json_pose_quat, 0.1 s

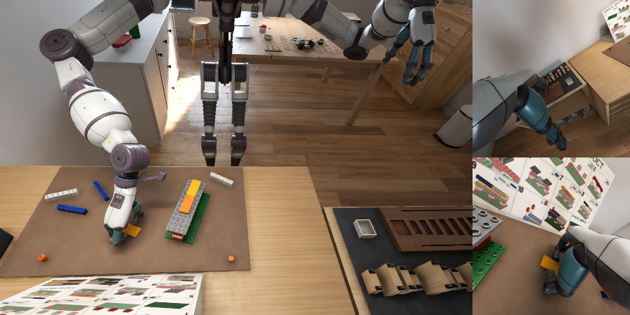R 801 -332 11, 5 -2 -100, 92 -39 6, 19, tips 24 31 133, 25 86 135, 9 54 93. L 455 544 413, 0 0 -100, -100 0 0, 119, tips 21 13 152, 30 -130 154, 6 -130 154. Base. Camera 1140 -51 748, -66 9 -74, 6 100 6
{"right": {"position": [0.801, -0.332, 0.011], "rotation": [0.025, 0.834, 0.551, 0.016], "gripper": 0.019, "thumb": [0.024, 0.031, 0.133], "index": [0.025, 0.086, 0.135], "middle": [0.009, 0.054, 0.093]}, "left": {"position": [0.455, 0.544, 0.413], "rotation": [0.000, 0.707, -0.707, 0.001], "gripper": 0.119, "thumb": [0.021, 0.013, 0.152], "index": [0.030, -0.130, 0.154], "middle": [0.006, -0.130, 0.154]}, "base": [0.000, 0.000, 0.000]}

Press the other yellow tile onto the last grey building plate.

{"right": {"gripper": 0.016, "thumb": [0.024, 0.035, 0.133], "index": [0.025, 0.083, 0.135]}, "left": {"position": [0.455, 0.544, 0.412]}}
